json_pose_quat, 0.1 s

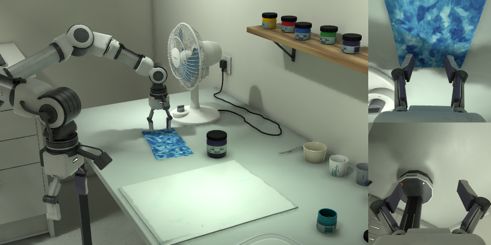R 679 -246 239, 0 -1 -100, 0 -100 1, 96. L 498 692 25, 0 0 -100, -80 -59 0, 57. Camera 1233 -1063 806, -32 87 -37, 94 33 -2
{"right": {"position": [0.679, -0.246, 0.239], "rotation": [0.004, 1.000, 0.000, -0.001], "gripper": 0.096}, "left": {"position": [0.498, 0.692, 0.025], "rotation": [0.000, -0.893, 0.450, 0.001], "gripper": 0.057}}

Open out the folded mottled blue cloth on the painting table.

{"right": {"position": [0.679, -0.248, 0.239], "rotation": [0.002, 1.000, 0.000, -0.001]}, "left": {"position": [0.524, 0.675, 0.041], "rotation": [-0.001, -0.897, 0.443, 0.001], "gripper": 0.044}}
